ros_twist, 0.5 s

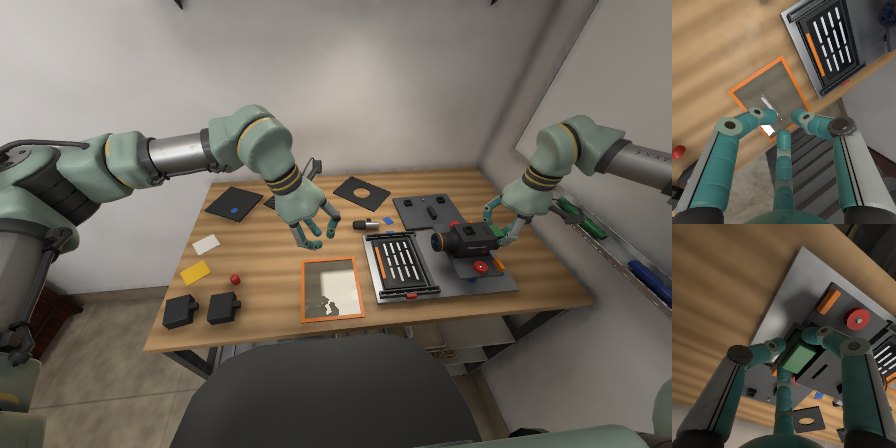R 472 -462 892, 0 0 -100, -1 100 0, 29, tips 0 -6 146, 28 16 146, -26 14 147. L 455 -12 949, 0 -34 -94, 0 -94 34, 20, tips 0 18 147, 16 -9 147, -15 -9 147. Base. Head -6 46. Camera 106 -10 1344, 69 -7 -72, -10 -100 0

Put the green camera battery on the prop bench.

right_twist: {linear: {x: 0.000, y: 0.000, z: 0.000}, angular: {x: 0.00, y: 0.00, z: 0.00}}
right_gripper: {position: 0.007}
right_thumb: {thumb_x: 0.000, thumb_y: 0.016, thumb_z: -0.010}
right_index: {index_x: -0.027, index_y: -0.016, index_z: -0.008}
right_middle: {middle_x: 0.031, middle_y: -0.016, middle_z: -0.010}
left_twist: {linear: {x: 0.000, y: 0.000, z: 0.000}, angular: {x: 0.00, y: 0.00, z: 0.00}}
left_gripper: {position: 0.020}
left_thumb: {thumb_x: 0.000, thumb_y: 0.000, thumb_z: 0.000}
left_index: {index_x: 0.000, index_y: 0.000, index_z: 0.000}
left_middle: {middle_x: 0.000, middle_y: 0.000, middle_z: 0.000}
cmd_vel: {linear: {x: 0.000, y: 0.000}, angular: {z: 0.000}}
head: {pan: 0.00, tilt: 0.00}
